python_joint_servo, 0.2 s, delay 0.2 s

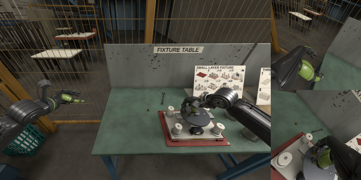R joints 44 64 -37 113 61 -73 24, 487 -302 141, 0 -2 -100, 97 25 -1, 21, tips 15 29 124, 24 65 125, 6 65 126, -10 40 63, -22 40 55. L joints 14 63 -4 125 42 -59 100, 516 303 234, 55 -61 -57, -74 -67 1, 63, tips 15 -8 124, 24 -86 126, 6 -86 125, -10 -40 66, -21 -39 59. Torso joints 440. Base. Camera 108 -1 584, 80 0 -59, 0 -100 0
right.servo_j([0.767, 1.112, -0.644, 1.976, 1.061, -1.274, 0.416])
right.gripper.move(0.021)
right.move_thumb(0.015, 0.029, 0.124)
right.move_index(0.024, 0.065, 0.125)
right.move_middle(0.006, 0.065, 0.126)
right.move_ring(-0.010, 0.040, 0.063)
right.move_little(-0.022, 0.040, 0.055)
left.servo_j([0.246, 1.099, -0.071, 2.177, 0.738, -1.025, 1.743])
left.gripper.move(0.063)
left.move_thumb(0.015, -0.008, 0.124)
left.move_index(0.024, -0.086, 0.126)
left.move_middle(0.006, -0.086, 0.125)
left.move_ring(-0.010, -0.040, 0.066)
left.move_little(-0.021, -0.039, 0.059)
torso.move(0.440)
base.move(0.000, 0.000, 0.000)

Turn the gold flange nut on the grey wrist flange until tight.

right.servo_j([0.873, 1.052, -0.663, 1.637, 1.635, -1.339, -0.658])
right.gripper.move(0.004)
right.move_thumb(0.015, 0.037, 0.124)
right.move_index(0.024, 0.055, 0.126)
right.move_middle(0.006, 0.057, 0.126)
right.move_ring(-0.010, 0.040, 0.066)
right.move_little(-0.021, 0.039, 0.060)
left.gripper.move(0.064)
left.move_middle(0.006, -0.085, 0.125)
